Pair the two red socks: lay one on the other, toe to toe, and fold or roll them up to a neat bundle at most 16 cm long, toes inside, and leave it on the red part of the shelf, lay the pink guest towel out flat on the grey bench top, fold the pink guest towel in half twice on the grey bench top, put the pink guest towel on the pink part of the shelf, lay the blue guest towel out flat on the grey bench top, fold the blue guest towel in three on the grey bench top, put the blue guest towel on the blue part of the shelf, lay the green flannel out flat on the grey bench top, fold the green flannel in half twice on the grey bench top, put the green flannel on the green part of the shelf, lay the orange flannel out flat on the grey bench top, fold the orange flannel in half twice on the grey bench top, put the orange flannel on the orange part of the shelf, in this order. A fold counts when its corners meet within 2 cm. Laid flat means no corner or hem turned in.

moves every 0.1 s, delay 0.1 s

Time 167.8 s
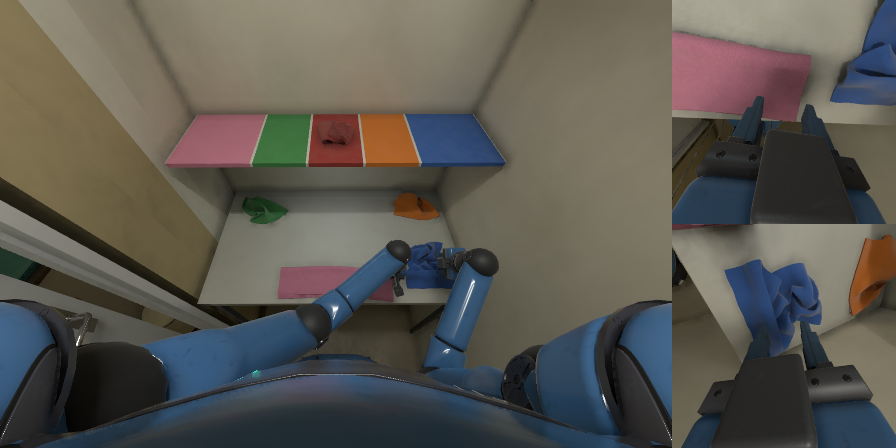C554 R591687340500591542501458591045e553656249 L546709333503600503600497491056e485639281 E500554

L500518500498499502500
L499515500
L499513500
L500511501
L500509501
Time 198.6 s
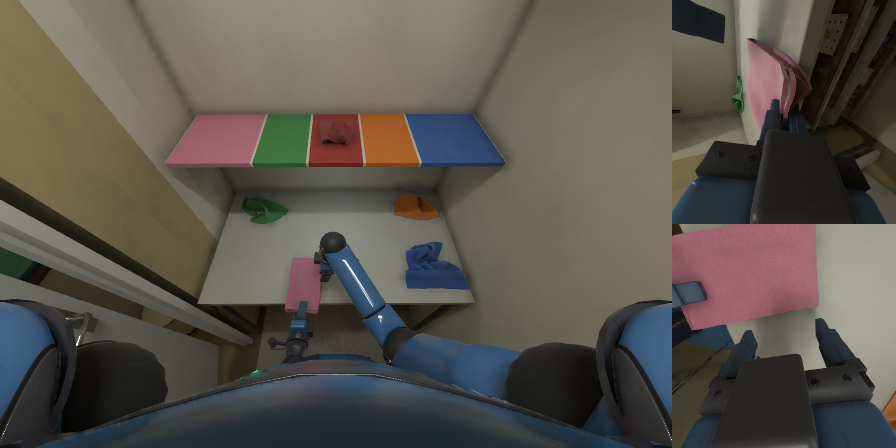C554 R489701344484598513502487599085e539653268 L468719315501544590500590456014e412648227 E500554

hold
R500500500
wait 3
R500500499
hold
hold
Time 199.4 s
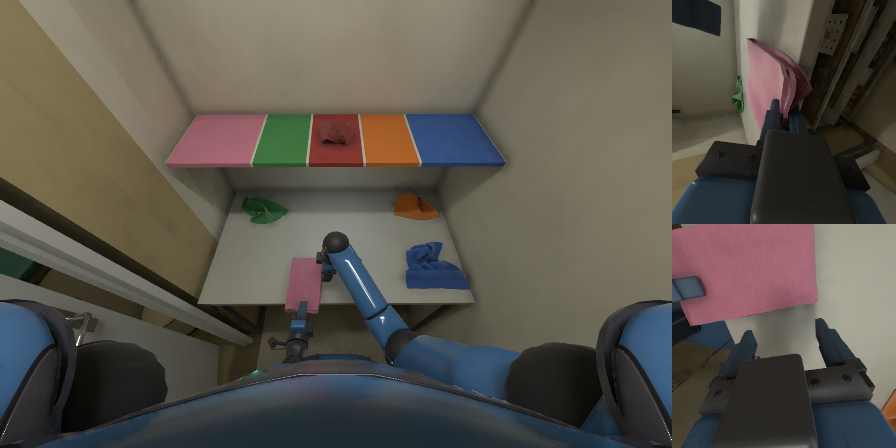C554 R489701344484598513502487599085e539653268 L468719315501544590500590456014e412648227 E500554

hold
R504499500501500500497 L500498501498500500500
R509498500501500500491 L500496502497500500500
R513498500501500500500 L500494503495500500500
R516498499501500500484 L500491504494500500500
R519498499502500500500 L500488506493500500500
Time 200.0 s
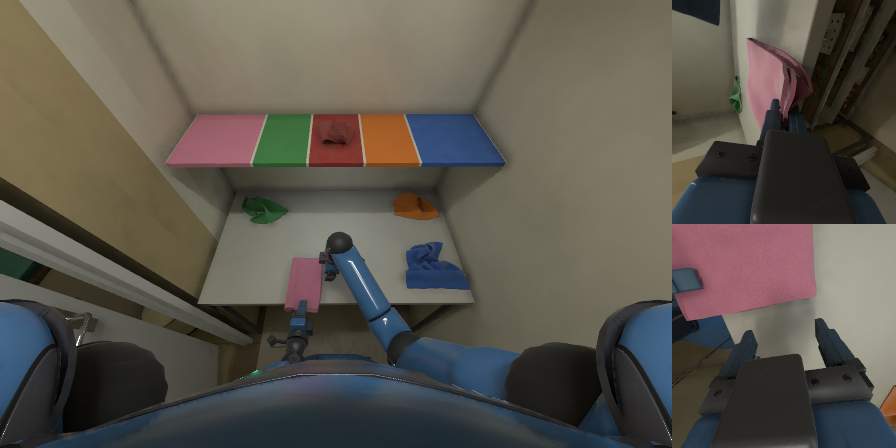C554 R493700344484598514502486599070e542654265 L468717316501549587499587451014e413647223 E500554

R521497500502500500493 L499487507493500500500
R523497499502500500500 L499486508493500500500
R524496500502500499496 L499485508493500500500
R525497500502500498500 L499484510494500500500
R526497500503501498500 L498484511495500500500
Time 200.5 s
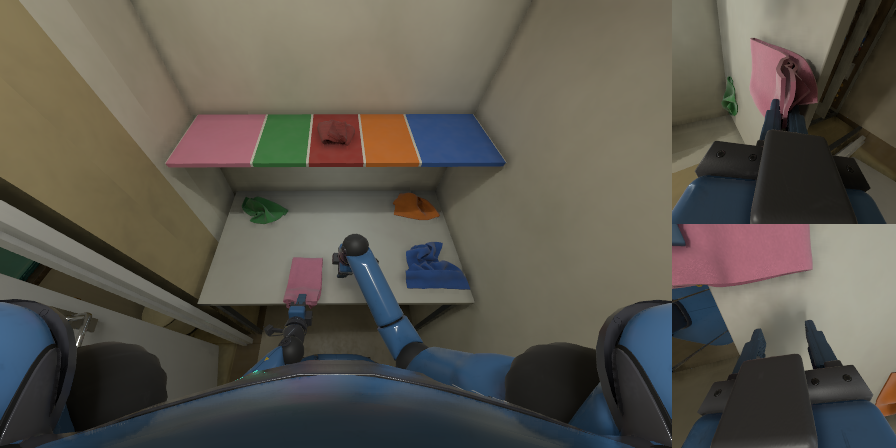C554 R506698343485597518502482598058e546655260 L468710320501561580499580439013e418647217 E500554

R530497498503501498500 L497484513496500500500
R533497498503500497496 L496482514496500500500
R535497497503500497500 L495480516496500500500
R535497497504501497500 L494480517496500500500
R532497497504501497500 L492479517496499500500
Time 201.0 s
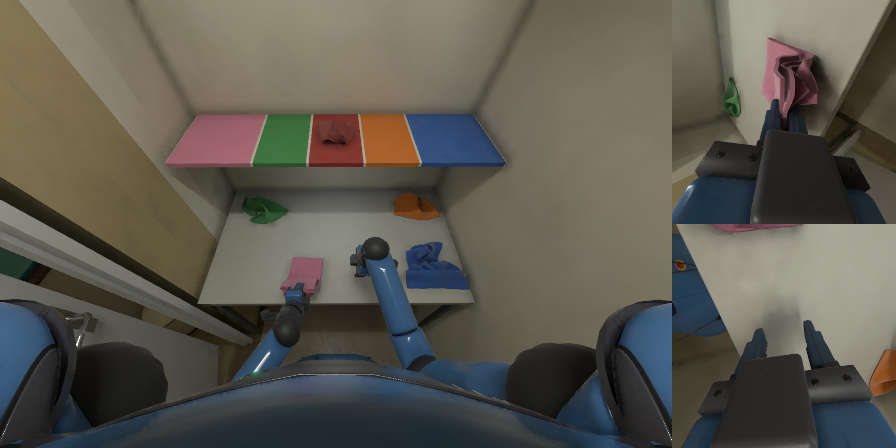C554 R523697342489596524502476597054e551656252 L465700328501566575500575434013e427649215 E500554

R527498496503501496496 L492478518496499501500
R519498497503501496500 L491477518496500501500
R512499499503501497500 L491477519497500500500
L490476520499500500500
L490475520
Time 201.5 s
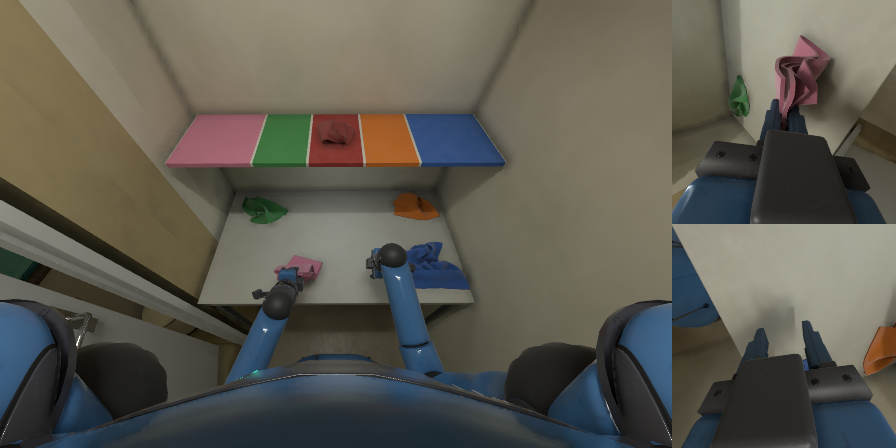C554 R534696341495595530502470595050e552656247 L461688338501571571499571429013e436652221 E500554

R500500500 L488473521501500500500
L487472522502500500500
L486471522
L484470521501499500500
L483469519501499500500
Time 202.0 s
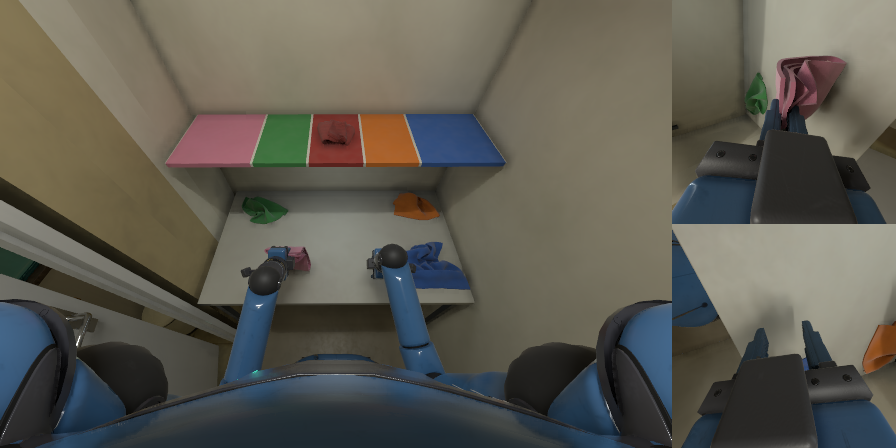C554 R534696341495595530502470595050e552656246 L454672350501569572499572431013e442655233 E500554

L483469517502500500500
L483468514503500501500
L482467511503499501500
L481465509504498500500
L480463509506498500500
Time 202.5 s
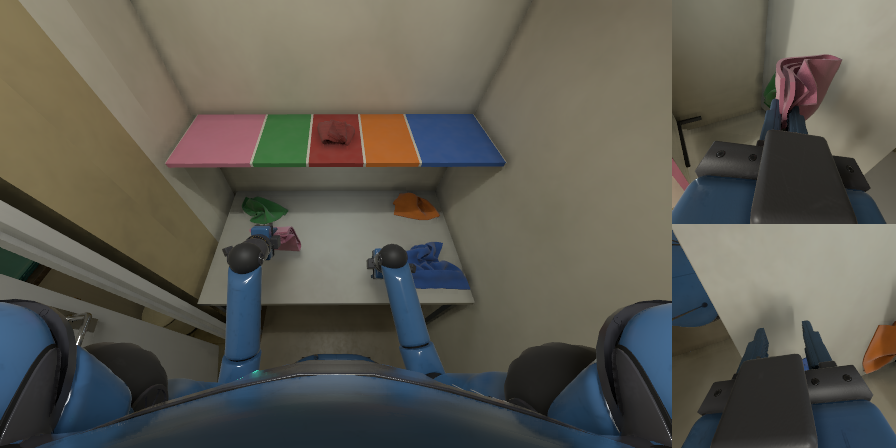C554 R534696341495595530502470595050e552656246 L444655358500565576500576435013e444656245 E500554

L479461508506498500500
L478460507506498500500
L477460507507498500500
L476460507507498501500
L476460506506498501500
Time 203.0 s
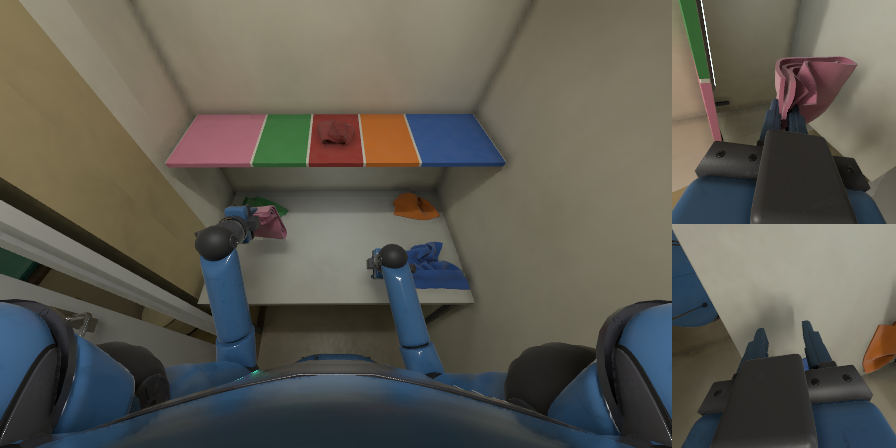C554 R534696341495595530502470595050e552656246 L432633362498556583502583444014e442656258 E500554

L477460504506498500500
L480461504506498500500
L482462504507499500500
L483462504506499500500
L484462503505499500500
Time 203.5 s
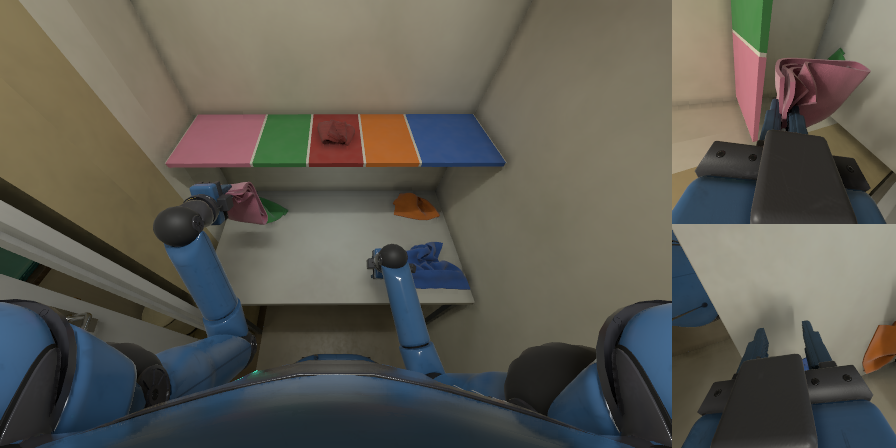C554 R534696341495595530502470595050e552656246 L421612364495547588503588453014e435652274 E500554

L484461503505500501500
L484460502506500501500
L485460502506500500500
L486461503505500500500
L487463503505500500500
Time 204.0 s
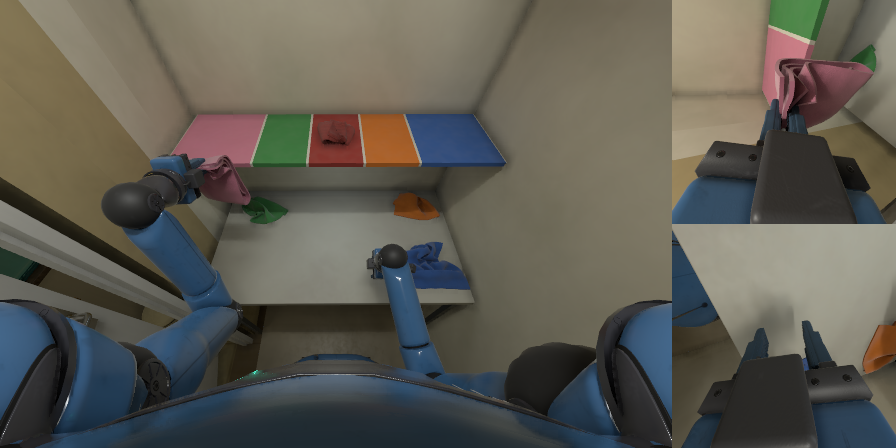C554 R534696341495595530502470595050e552656246 L412591366495539592502592461013e424643291 E500554

L488465503505500500500
L490467502505500501500
L491469503505500501500
L493473505
L494475509
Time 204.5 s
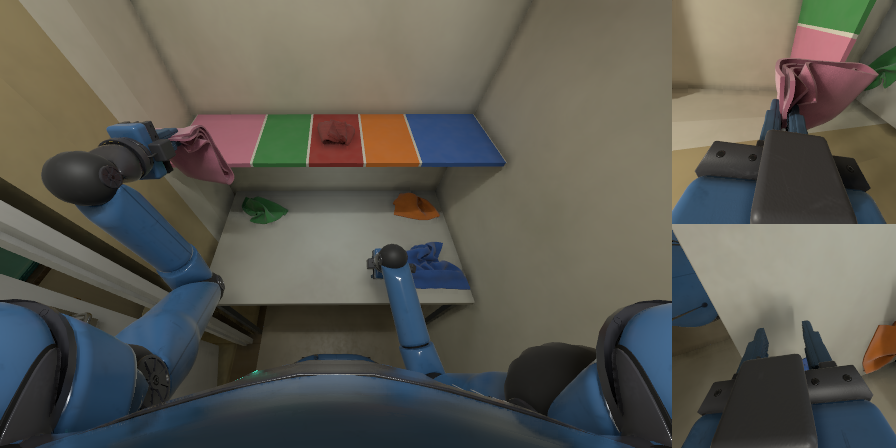C554 R534696341495595530502470595050e552656246 L406573368495532595502595468013e415632302 E500554

L494476513501501500500
L495477516
L496479518
L497482517
L498487514
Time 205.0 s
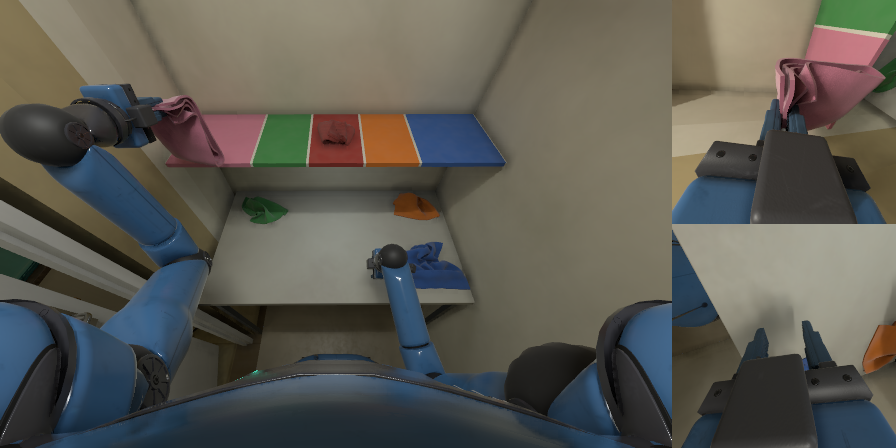C554 R534696341495595530502470595050e552656246 L404561376496531595501595469013e411621311 E500554

L499491510
L500495505501501500500
hold
hold
hold
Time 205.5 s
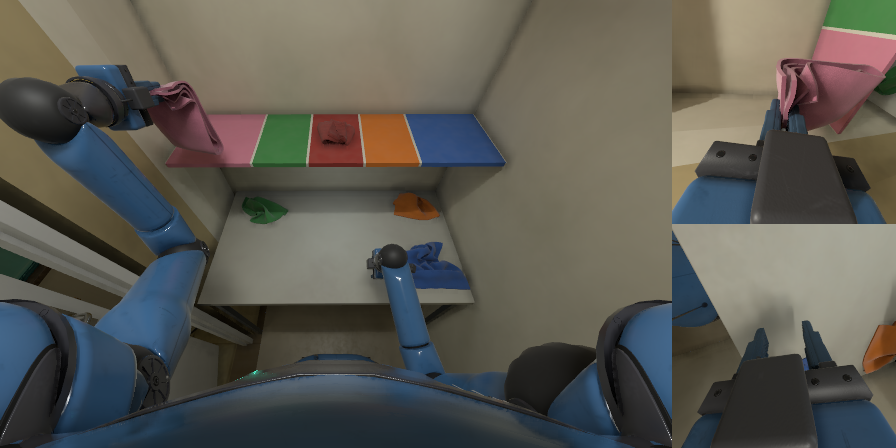C554 R534696341495595530502470595050e552656246 L403558380496531595501595469013e411619313 E500554

hold
hold
hold
hold
L500499499
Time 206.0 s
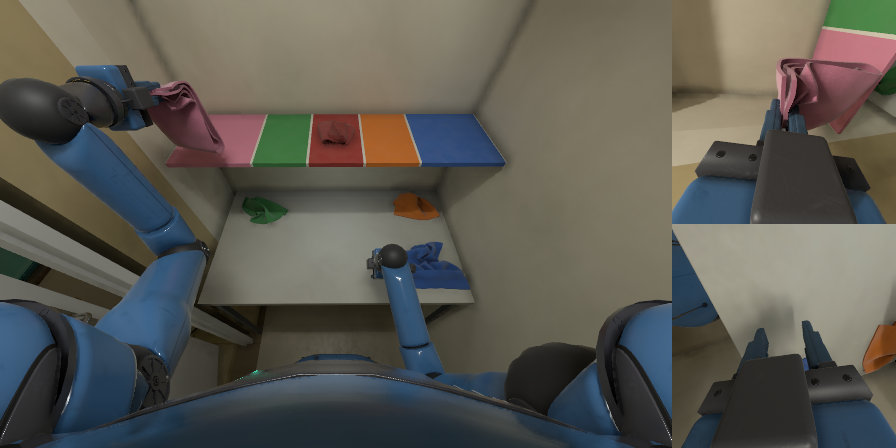C554 R534696341495595530502470595050e552656246 L403558380496531595501595469013e411619313 E500554

hold
hold
L501499507500500500500
L500499515
L500500522499500500500
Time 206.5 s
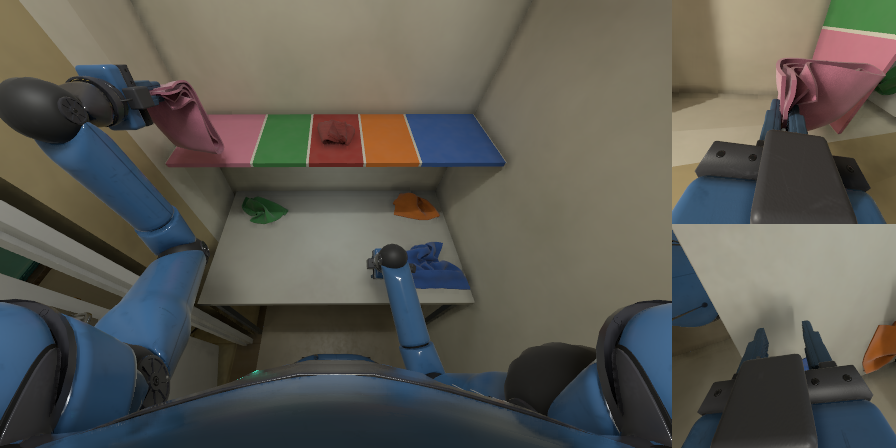C554 R534696341495595530502470595050e552656247 L403558382496531595501595469013e412618314 E500554

L500501527
L500501531500499500500
L500502532499499500500
L500503532499500500500
L499502533
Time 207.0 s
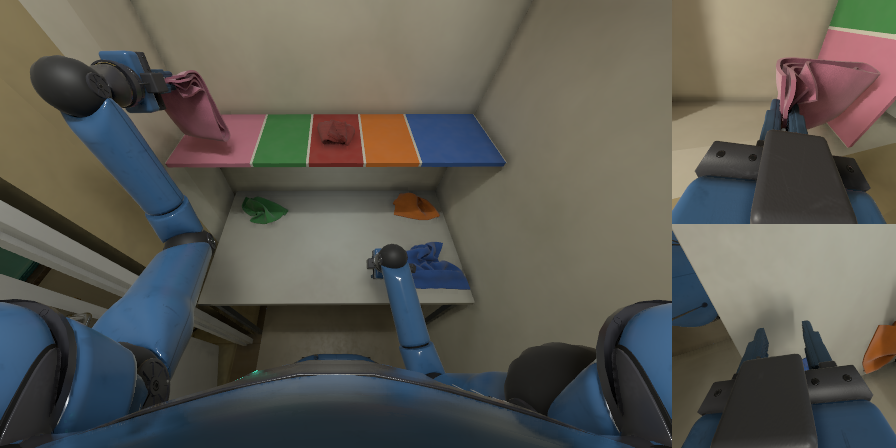C554 R534696341495595530502470595050e552656246 L403559398496534594501594466013e416614319 E500554

L499502533500500500500
L499503532499500500500
L498503530499500500500
L499503528499500500500
L499502526
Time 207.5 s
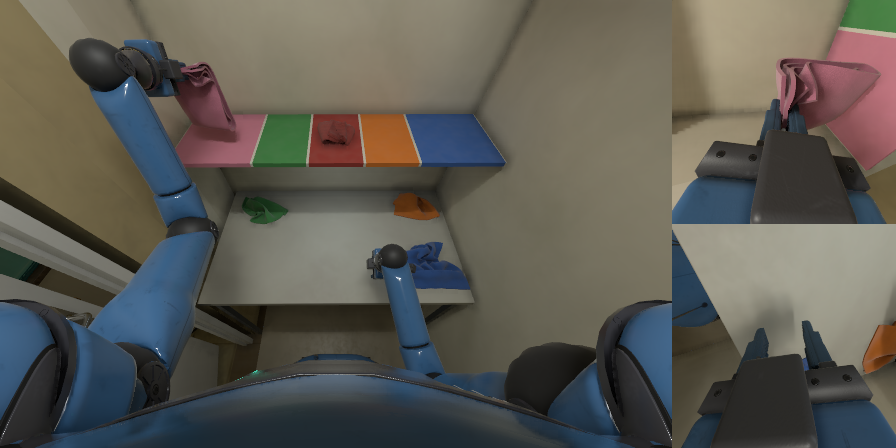C554 R534696341495595530502470595050e552656246 L402561416497537593502593463013e418608323 E500554

L499503526499499500500
L499503528
L500503530499500500500
L500504531499500500500
L499505530499500500500
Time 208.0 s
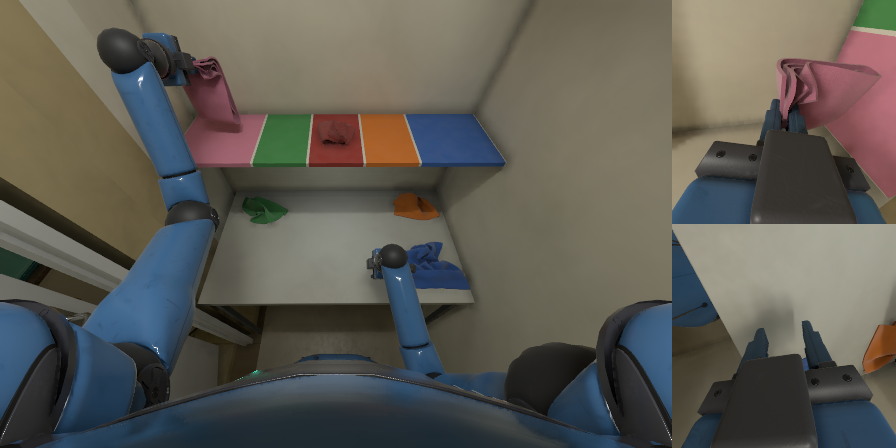C554 R534696341495595530502470595050e552656246 L402563432496539592502592461013e420599328 E500554

L499506529499500500500
L499506527499500500500
L500507524498500500500
L500507521
L500507516499500500500
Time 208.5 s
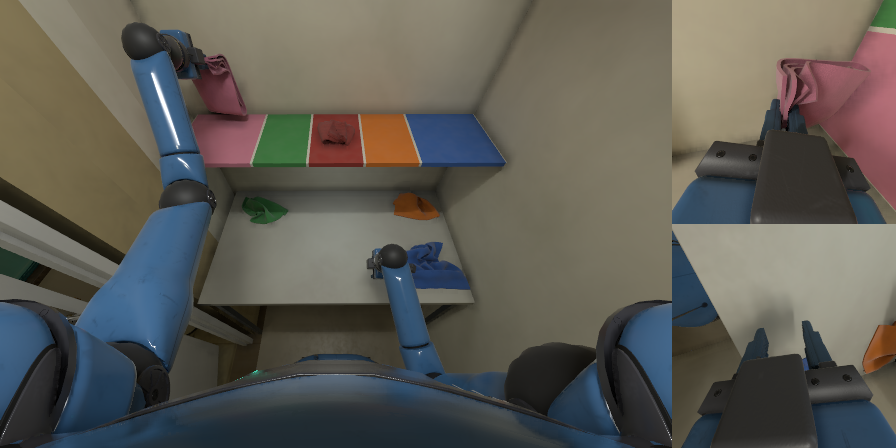C554 R534696341495595530502470595050e552656246 L402567447497542591502591458013e421589332 E500554

L499507511499500500500
L499507506498500500500
L500508501
L501509496498500500500
L501510492498500500504
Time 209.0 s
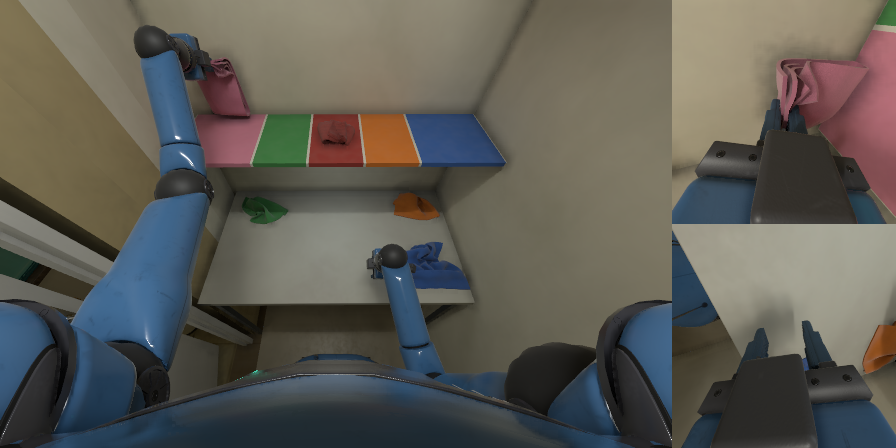C554 R534696341495595530502470595050e552656246 L402571451497544590501590456013e422588332 E500554

L500510490498501500500
L500510489
L500510489498501499500
L500509488497501499500
L500509486497501500500
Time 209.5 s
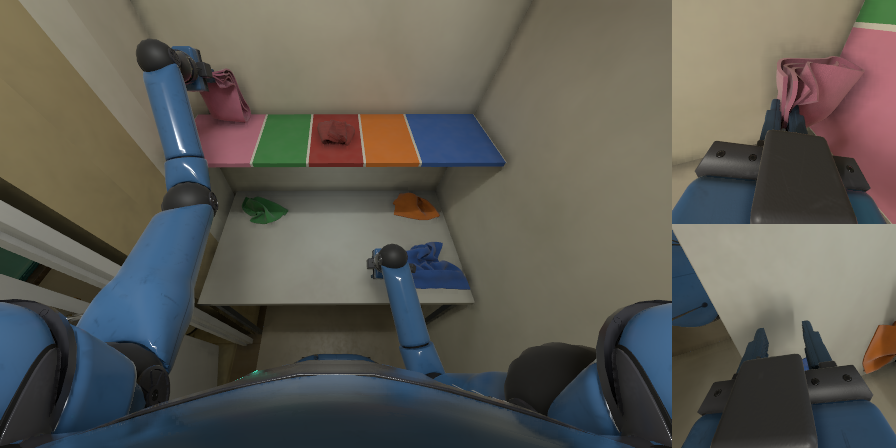C554 R534696341495595530502470595050e552656246 L402577446498547588501588453013e421595330 E500554

L500510485497500500500
L500511484497500500500
L500512483497501500500
L500512483497501500500
L500512484497501500500
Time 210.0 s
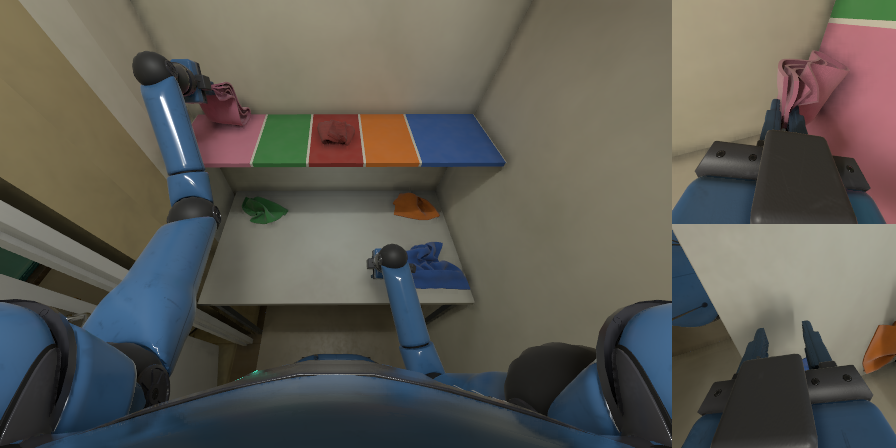C554 R534696341495595530502470595050e552656246 L402583437499551586501586449013e420604326 E500554

L500513485497501500500
L500513484497501500500
L500514484
L500515484498500500500
L500516484497500500500
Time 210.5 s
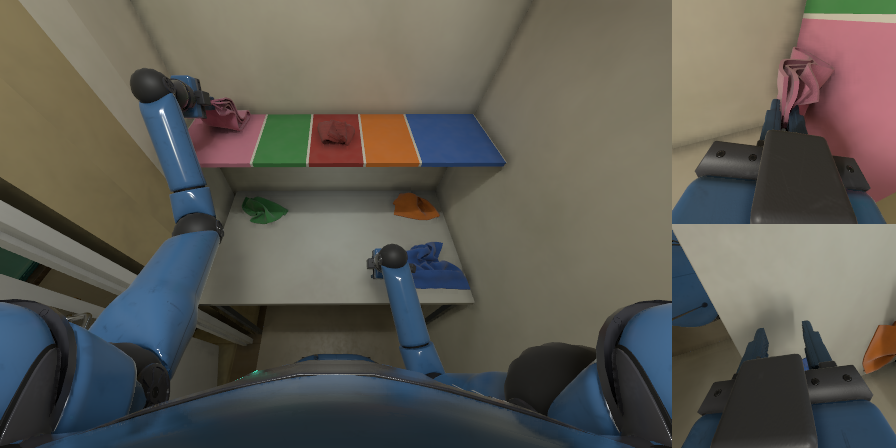C554 R534696341495595530502470595050e552656246 L402591429500554584500584446013e420612321 E500554

L500516484497501500500
L501516485497501500500
L500516486497501500500
L500515486
L500515486498500500500
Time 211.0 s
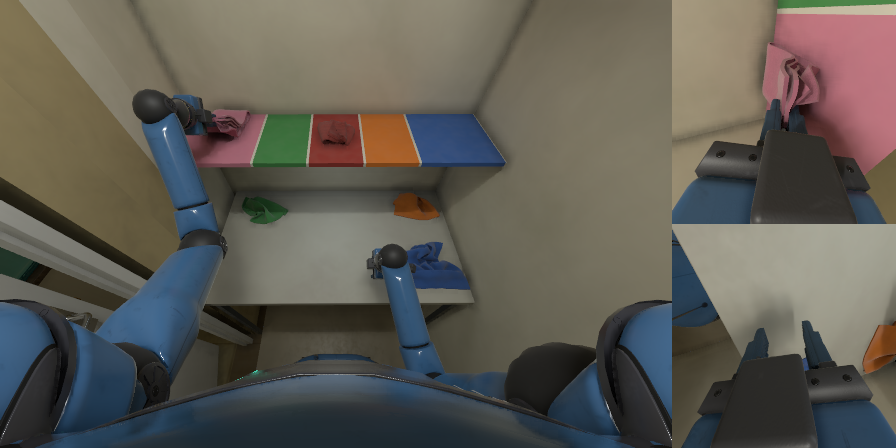C554 R534696341495595530502470595050e552656246 L402600420501558581499582442013e421620316 E500554

L500513486498500500500
L500512487498500500500
L501512488498500500500
L501511489498500500500
L500510489498500499500
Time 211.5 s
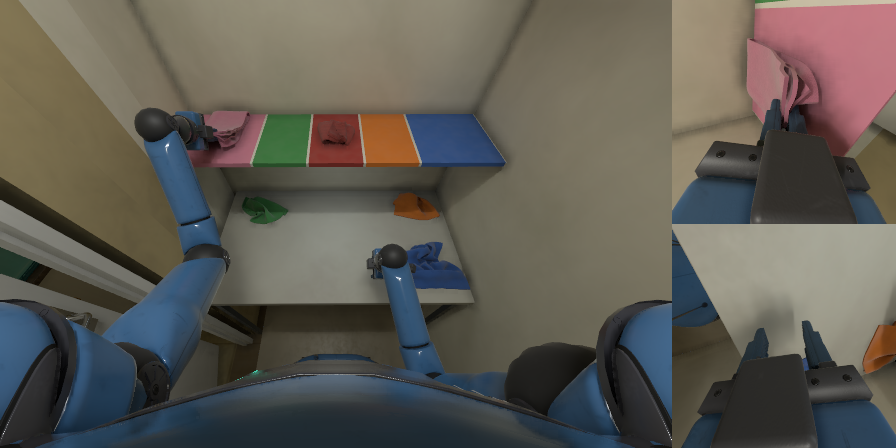C554 R534696341495595530502470595050e552656246 L402607413501560580499580440013e422626311 E500554

L500508490498500499500
L500507492498500500500
L500505495
hold
L500501499499500500500
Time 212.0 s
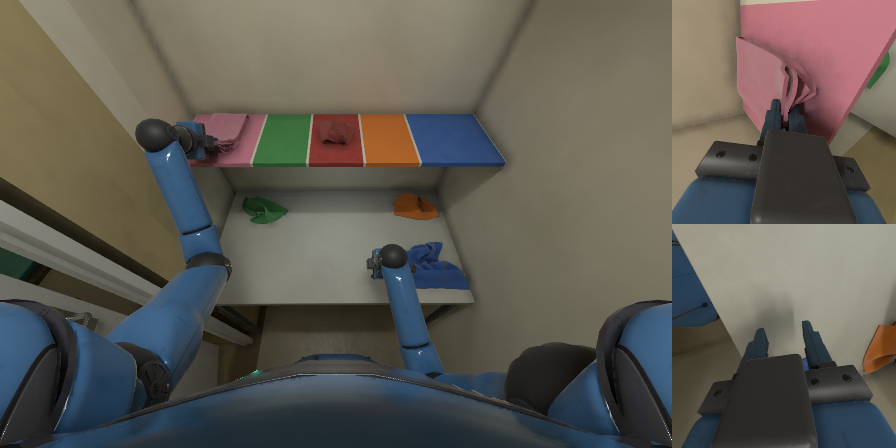C554 R534696341495595530502470595050e552656246 L402611409501562579500579438013e422629308 E500554

hold
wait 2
L500499500500500500506
L500498501500500500514
L500497501
L501497502500500500506
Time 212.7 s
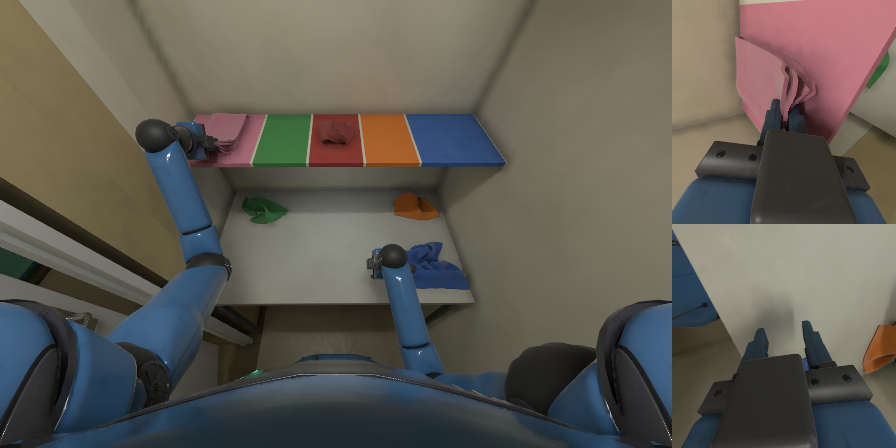C554 R534696341495595530502470595050e552656246 L402610410501562579500579438026e422629309 E500554

L501497502
L500497502500500500497
L500497501
L500497501500500500510
L500497500
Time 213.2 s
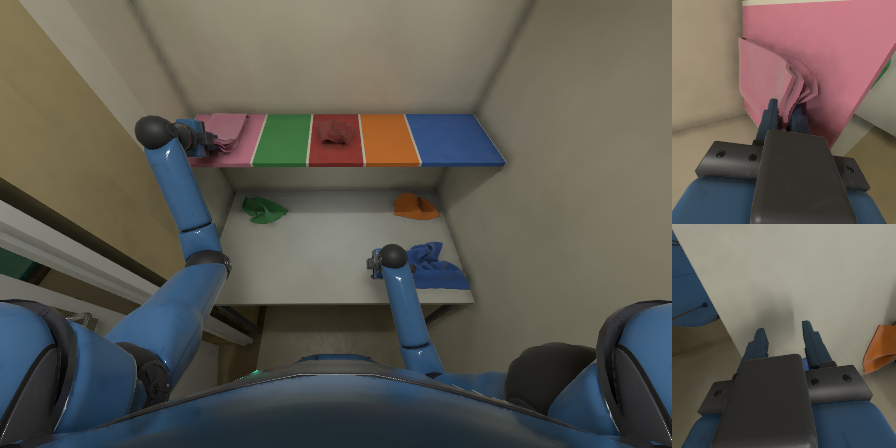C554 R534696341495595530502470595050e552656246 L402609411501562579500579438026e421627310 E500554

L500498500500500500508
hold
L500499500500500500506
hold
L500500499499500500500
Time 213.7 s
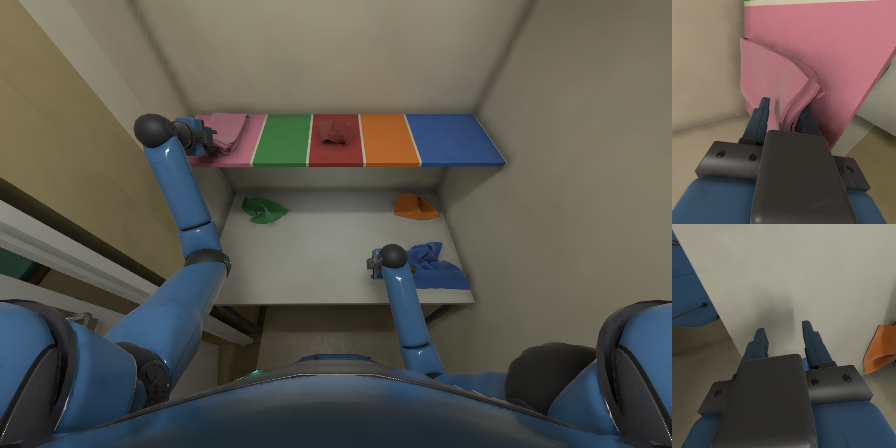C554 R534696341495595530502470595050e552656246 L402608411501562579500579438040e421627310 E500554

L500500496497500500500
L500500493494500500504
L500501488493500500500
L501501484493500500500
L501500483495500500500
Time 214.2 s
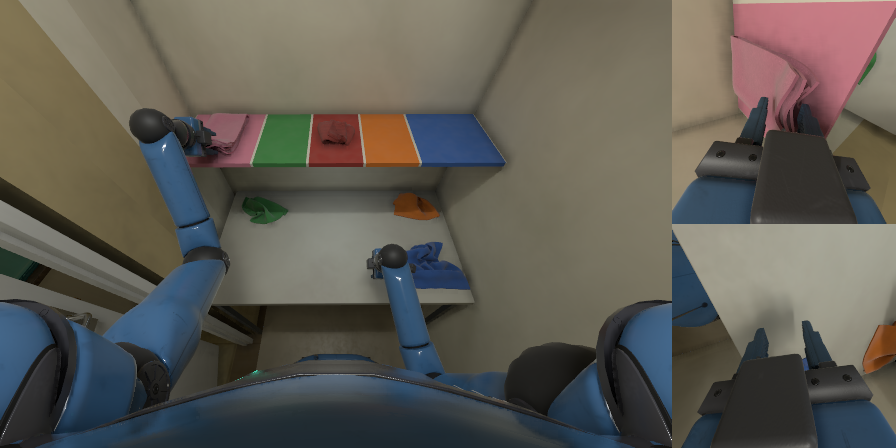C554 R534696341495595530502470595050e552656246 L402609406501569572500572431044e421626311 E500554

L501499483
L502497481502500500500
L504494479505500500500
L506495478506500500500
L509497477506500500500
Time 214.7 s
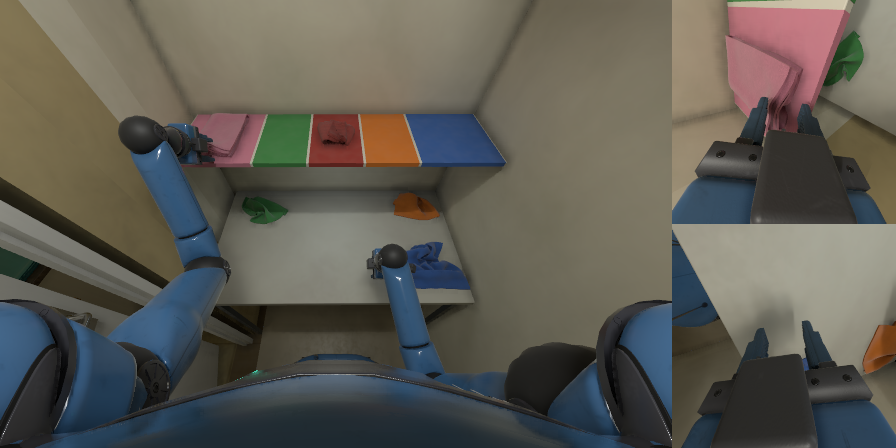C554 R534696341495595530502470595050e552656246 L404607395501566575500575434044e421632305 E500554

L516499477506501500500
L524501476507501500500
L533501477507500500500
L537501479506500500500
L533501483505500500500
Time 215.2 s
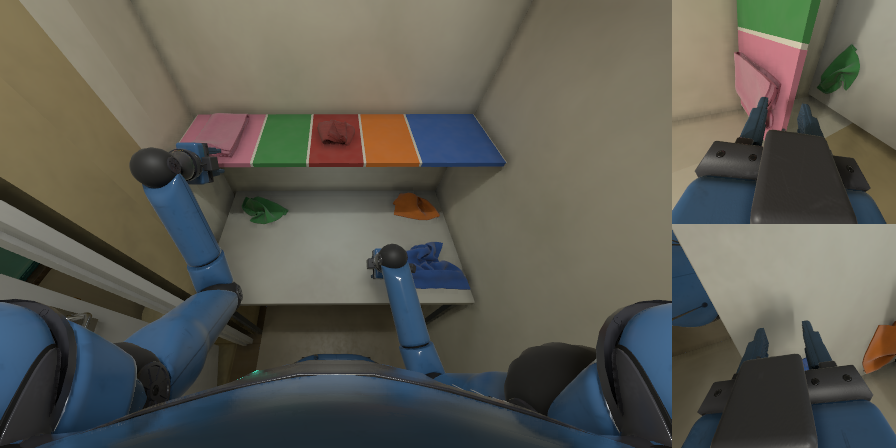C554 R534696341495595530502470595050e552656247 L418607382501556583499583444044e430642294 E500554

L524501487503500499500
L512500493
L503500498
L500501500500500500500
hold
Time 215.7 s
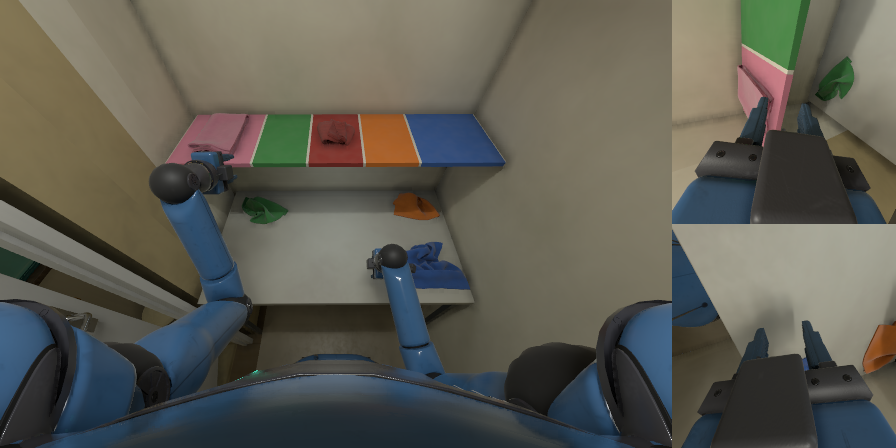C554 R534696341495595530502470595050e552656246 L424608379501554584500584446044e434645290 E500554

hold
L496493504500498500497
L490487508500496500489
L483482512500494500500
L478480515500492500500
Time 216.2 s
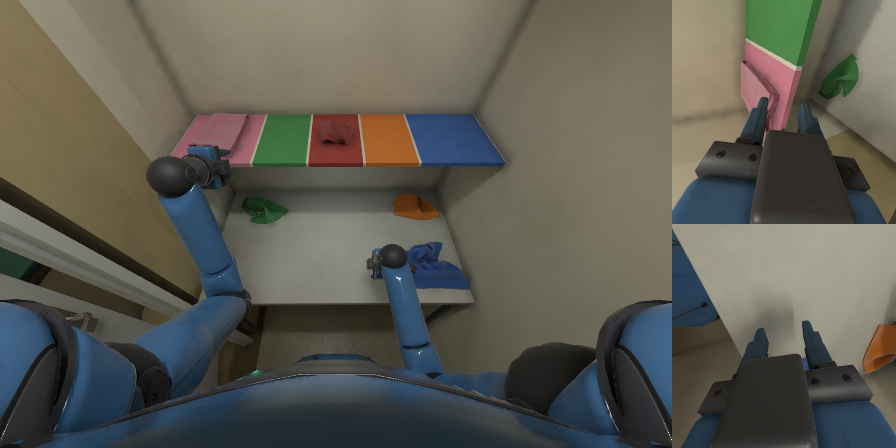C554 R534696341495595530502470595050e552656247 L420603382496553584503585447034e432642296 E500554

L476480519500491500490
L476483521500491500484
L476489522500491500500
L475495523499492500495
L473499526498493500500
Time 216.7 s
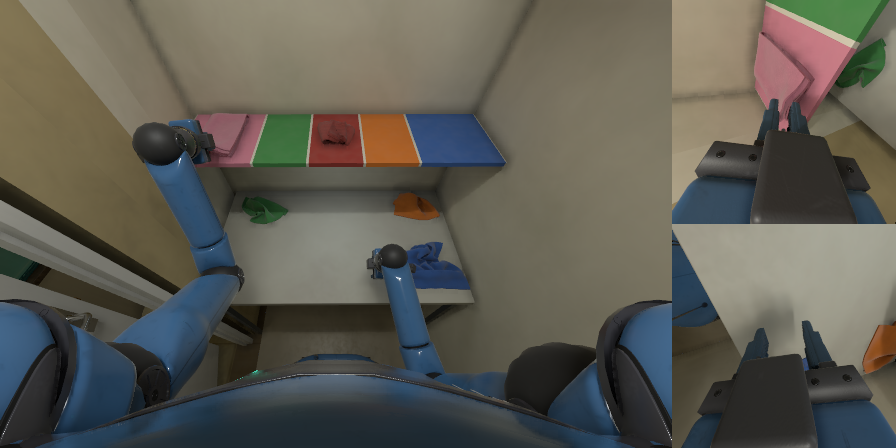C554 R534696341495595530502470595050e552656246 L407596394483554582512584447012e428632307 E500554

L472502529498494500497
L474504529498494500500
L478504526498495500500
L484505519498495499500
L490506512498495499500
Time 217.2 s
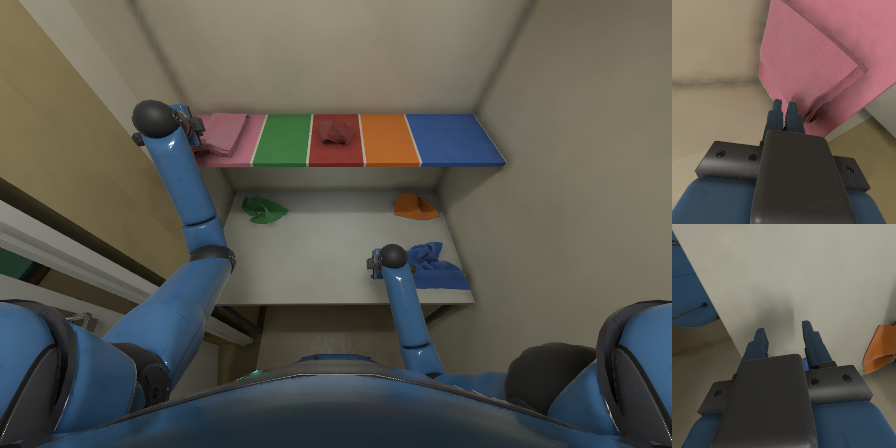C554 R534696341495595530502470595050e552656246 L394598408475558577518581445009e424624313 E500554

L496508505
L500509501500499500503
L501512499500500500503
L501514499500500500503
L500515500500500500496
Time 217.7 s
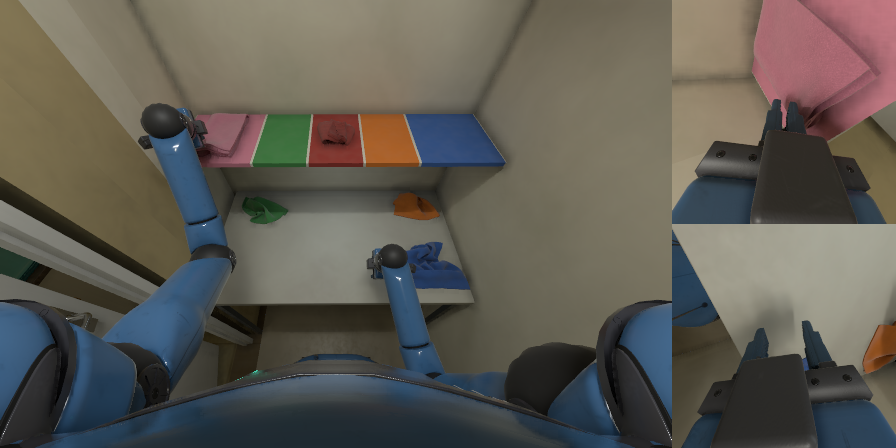C554 R534696341495595530502470595050e552656247 L393604410473559576520580444012e425626312 E500554

L500515500
L501514500
L501510500
hold
L500502500
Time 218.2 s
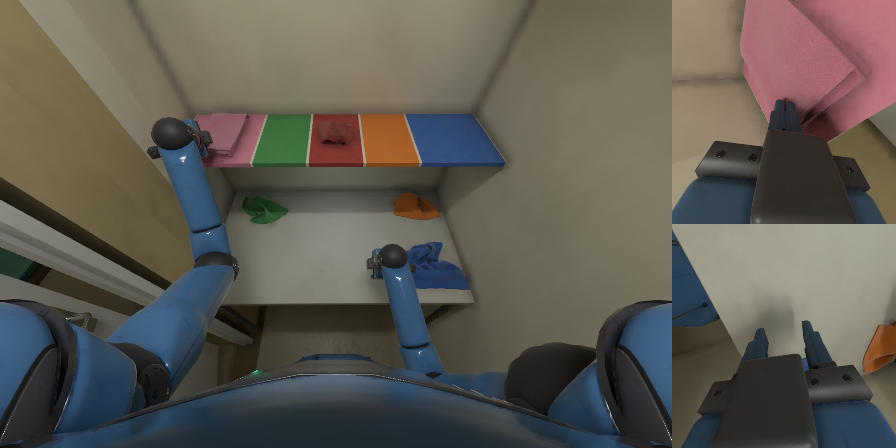C554 R534696341495595530502470595050e552656247 L393610410473559576520580444003e426629309 E500554

hold
hold
L500500500
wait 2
L500494500500500500505
L500487499500501500506
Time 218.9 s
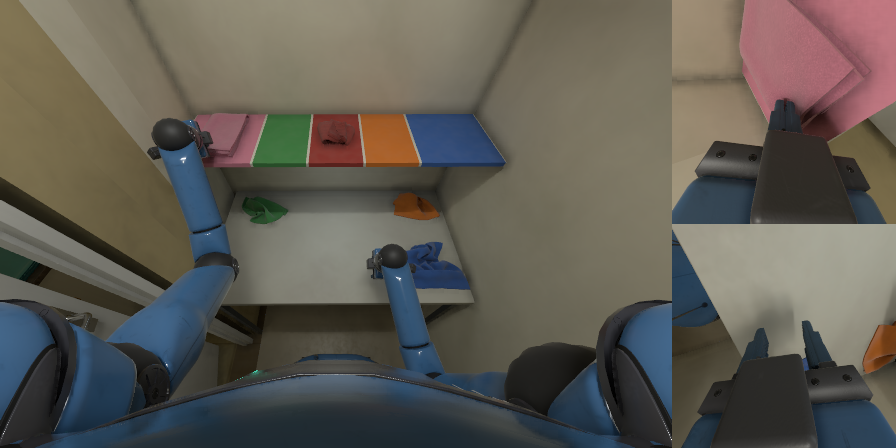C554 R534696341495595530502470595050e552656247 L393609410473559576520580444003e426629310 E500554

L500481498
L501479497500502500507
L502481495
L502486492501502500500
L506493485502504501500
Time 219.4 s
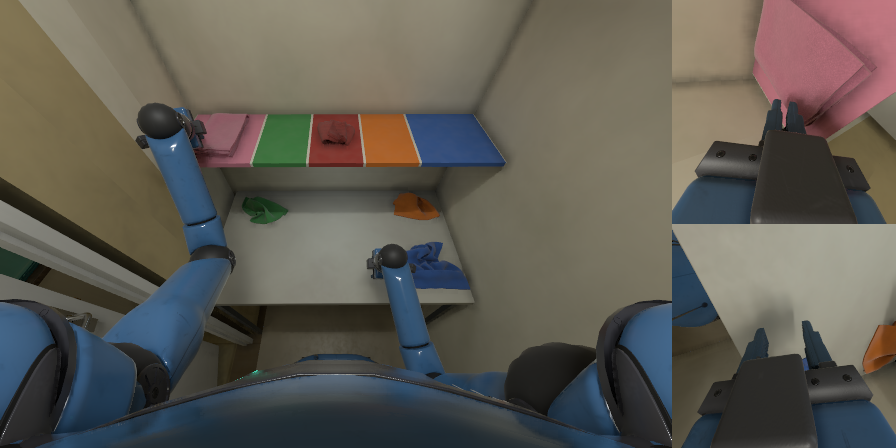C554 R534696341495595530502470595050e552656246 L394599407476559577518581444010e424626312 E500554

L512500475502505501500
L518505464502505500500
L523507457503506500500
L526509455503506501500
L527510457502505501500
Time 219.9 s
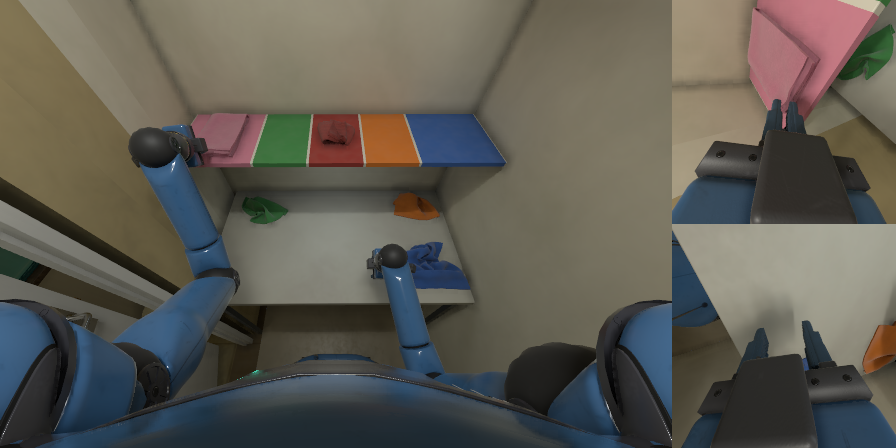C554 R534696341495595530502470595050e552656247 L404602388483554582511584447010e427638300 E500554

L525512464500505500500
L522516472498504499500
L519525477496503499500
L518534480495503499500
L518541482495503499500
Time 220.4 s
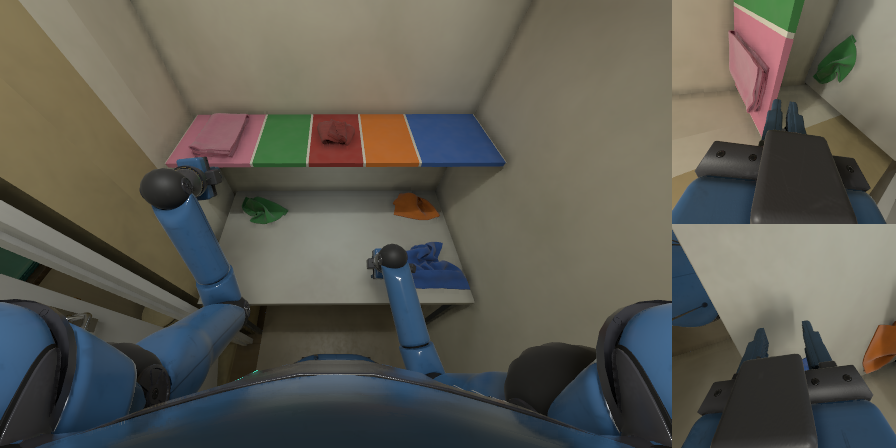C554 R534696341495595530502470596050e552656246 L416613372489558581508582443010e434648284 E500554

L519545483495503500500
L519549482495502500500
L520550482495502499500
L519549481495503499500
L519547480495503499509
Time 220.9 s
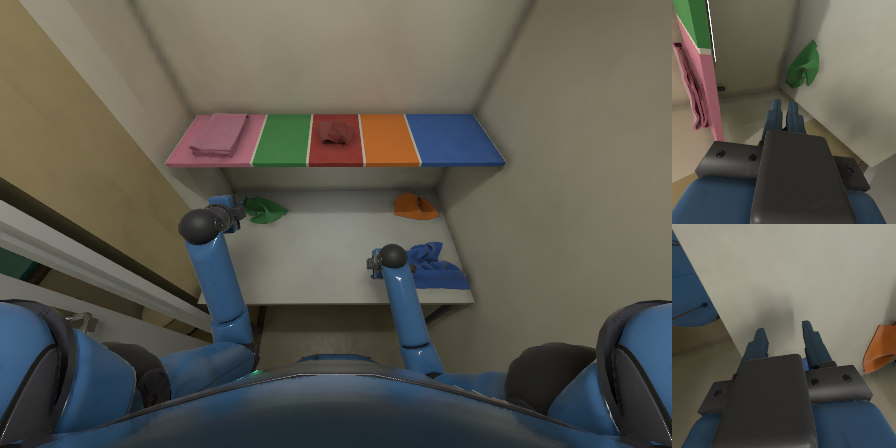C554 R534696341495595530502470595050e552656247 L426640363493565576506576435010e442655260 E500554

L521543479495502499500
L523539478495502500519
L523537477495502500500
L522536476494502500509
L523535476494503500500
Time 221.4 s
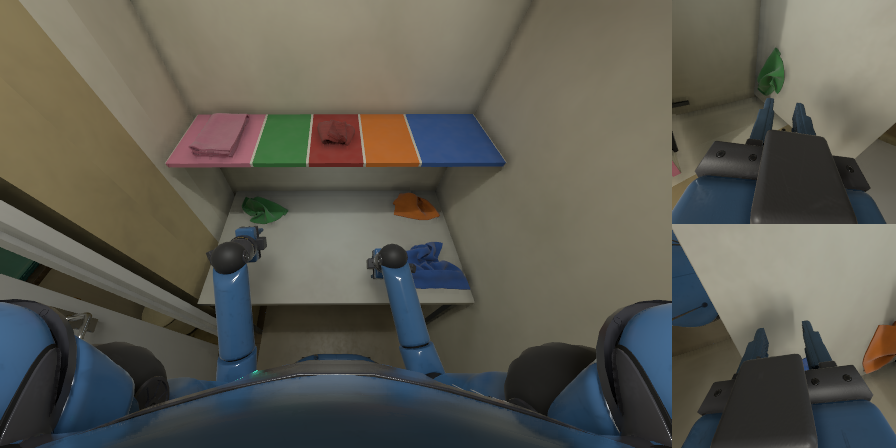C554 R534696341495595530502470595050e552656247 L438662350496572569503569428039e445656239 E500554

L525535477495503499509
L525535477495502499500
L524534477495502499508
L522532478495502500500
L520528480495502500504
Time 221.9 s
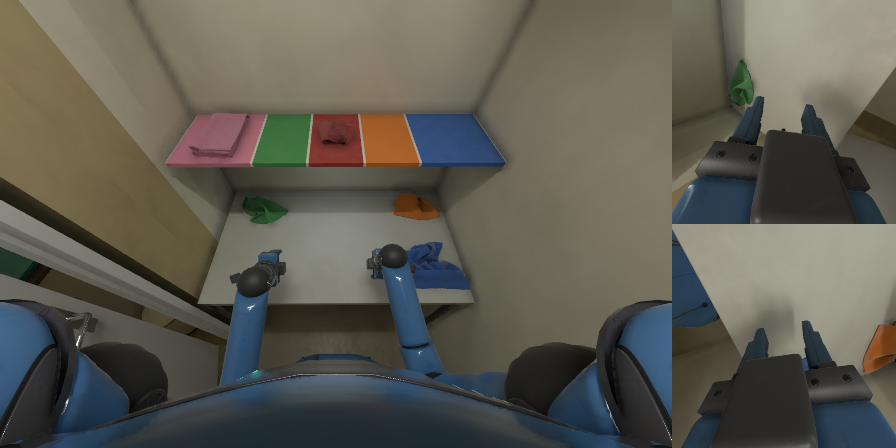C554 R534696341495595530502470595050e552656247 L451681338499579562501562421056e441653224 E500554

L517522484496502499500
L513516488
L507509493499501500500
L502503497
hold
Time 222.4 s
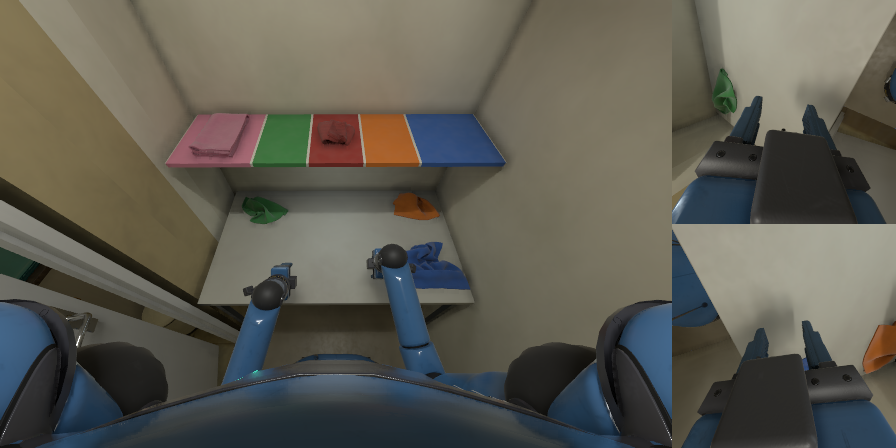C554 R534696341495595530502470595050e552656247 L457688332501581559499559419060e438652221 E500554

hold
R505500500500503501505
R510500500499506501506
R515500500498510502500
R519500500498513502505
